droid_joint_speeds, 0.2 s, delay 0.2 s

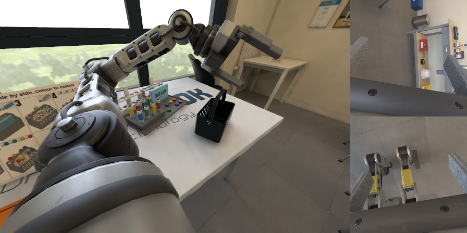R joints 108 49 -70 111 -65 115 -110, 351 -198 1047, 0 0 -100, 0 -100 0, 110. L joints 103 87 -72 120 -54 52 37, 414 231 1110, 55 -73 -41, -23 -61 76, 110. Torso joints 299. Base. Head 58 36. Camera 86 74 1188, 43 69 -59, 85 -53 0

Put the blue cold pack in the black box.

[0.00, 0.00, 0.00, 0.00, 0.00, 0.00, 0.00, 0.00, 0.04, -0.08, 0.06, 0.00, -0.90, 0.76, 0.24, 0.00, 0.000, 0.000, 0.000, 0.00, 0.00, 0.00]
